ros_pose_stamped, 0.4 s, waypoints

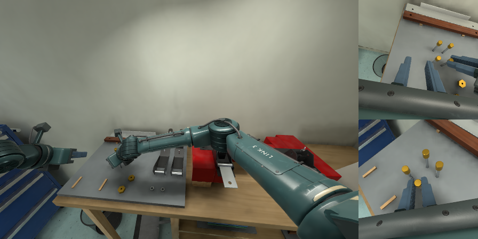R 557 146 89, 54 45 -71, 64 -77 0, 14. L 544 270 163, 66 -24 -71, -34 -94 0, 28. Base. Head -15 31. Camera 116 -24 525, 83 -23 -52, -27 -96 0
right_pose: {position: {x: 0.5568, y: 0.1456, z: 0.0891}, orientation: {x: -0.868, y: -0.313, z: -0.361, w: 0.131}}
right_gripper: {position: 0.0136}
left_pose: {position: {x: 0.5443, y: 0.2703, z: 0.1632}, orientation: {x: 0.912, y: -0.159, z: 0.373, w: 0.066}}
left_gripper: {position: 0.0285}
base: {forward: 0.0000, left: 0.0000, turn_left: 0.000}
head: {pan: -0.269, tilt: 0.541}

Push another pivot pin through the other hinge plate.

right_pose: {position: {x: 0.5534, y: 0.1256, z: 0.1267}, orientation: {x: -0.874, y: -0.304, z: -0.356, w: 0.133}}
right_gripper: {position: 0.0005}
left_pose: {position: {x: 0.5443, y: 0.2703, z: 0.1633}, orientation: {x: 0.912, y: -0.159, z: 0.373, w: 0.066}}
base: {forward: -0.0001, left: -0.0001, turn_left: 0.000}
